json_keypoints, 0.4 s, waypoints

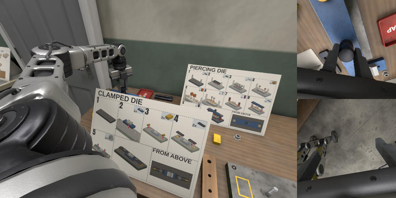R 304 -461 370, 0 0 -100, 0 -100 0, 110. L 364 641 151, 1 0 -100, 100 -9 1, 29. Base. Head 52 36. Camera 94 69 521, 50 64 -58, 79 -62 0
{"right": {"points": [304.4, -460.6, 489.8, 304.4, -395.6, 369.8, 304.4, -525.6, 369.9]}, "left": {"points": [362.7, 641.0, 271.2, 387.9, 639.2, 151.4, 339.1, 643.7, 151.1]}, "base": [0.0, 0.0, 0.000], "head": [0.904, 0.621]}

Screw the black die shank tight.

{"right": {"points": [304.4, -461.0, 489.8, 304.4, -396.0, 369.8, 304.4, -526.0, 369.8]}, "left": {"points": [363.2, 639.5, 272.1, 369.5, 631.2, 152.1, 358.1, 647.6, 152.1]}, "head": [0.903, 0.621]}
